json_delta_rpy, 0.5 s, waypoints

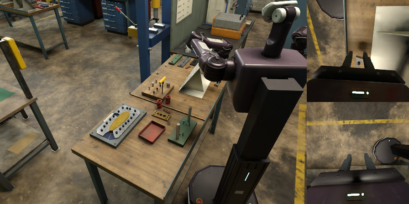R 439 -394 1074, -7 -18 -98, -93 38 0, 40. L 526 76 955, -1 0 -100, 47 88 0, 32. Base. Camera -819 451 1826, 77 7 -63, 7 -100 -2

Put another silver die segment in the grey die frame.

{"right": {"position": {"x": 0.3, "y": 0.1, "z": 0.2}, "rotation": {"roll": 0.0, "pitch": 0.1, "yaw": 0.0}}, "left": {"position": {"x": 72.3, "y": -22.3, "z": -38.5}, "rotation": {"roll": -0.1, "pitch": -0.3, "yaw": 0.0}}}
